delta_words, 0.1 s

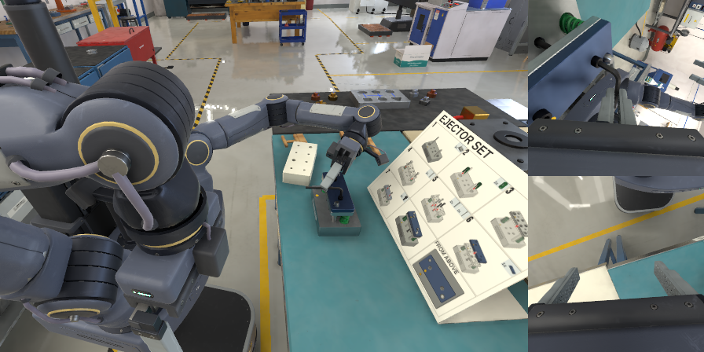R -87 309 167, 0 100 0, 22 0 97, 110. L 146 457 540, -59 45 -67, -9 -86 -50, 5. Base. Camera 589, -1 62 79, 100 2 0

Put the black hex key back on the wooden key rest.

R right 0 L up 1 near 1 ccw 4 close 5 B500500500
